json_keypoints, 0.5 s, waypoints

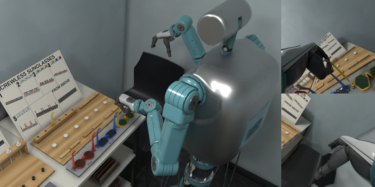R 485 -201 309, 0 0 -100, 100 0 0, 96, tips 15 -12 123, 21 106 124, 4 106 125. L 429 159 154, 51 11 -86, -83 -19 -52, 0, tips 18 -36 106, 19 -54 108, 6 -45 63. Base. Camera -411 990 1264, 49 -58 -65, -72 -69 7
{"right": {"points": [485.1, -201.2, 428.9, 427.0, -201.2, 308.9, 543.0, -201.1, 308.9], "thumb": [15.0, -11.9, 123.1], "index": [21.2, 105.6, 124.3], "middle": [4.0, 106.1, 125.3]}, "left": {"points": [368.0, 146.0, 256.4, 420.5, 156.8, 148.6, 437.2, 160.6, 159.0], "thumb": [17.6, -35.9, 105.8], "index": [18.8, -53.9, 108.0], "middle": [6.5, -44.6, 62.7]}, "base": [0.0, 0.0, 0.000]}

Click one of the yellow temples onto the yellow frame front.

{"right": {"points": [485.3, -201.1, 428.8, 427.3, -201.1, 308.8, 543.3, -201.0, 308.8]}, "left": {"points": [368.2, 145.8, 245.4, 419.9, 156.5, 137.2, 437.0, 160.6, 147.7], "thumb": [18.4, -39.1, 104.6], "index": [19.3, -50.2, 106.1], "middle": [6.5, -44.6, 62.6]}}
